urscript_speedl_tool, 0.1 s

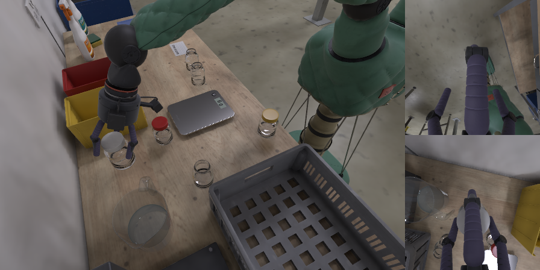R -240 429 315, -36 89 -29, -89 -23 38, 68. L 746 352 269, 0 100 0, -91 0 -42, 102. Camera 1520, -5 78 63, 100 6 0

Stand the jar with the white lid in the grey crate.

speedl(in_tool([0.049, -0.180, -0.120, 0.05, 0.02, 0.03]), a=5) # right
rq_move(151) # right
speedl(in_tool([0.000, 0.000, 0.000, 0.00, 0.00, 0.00]), a=5) # left
rq_move(0) # left
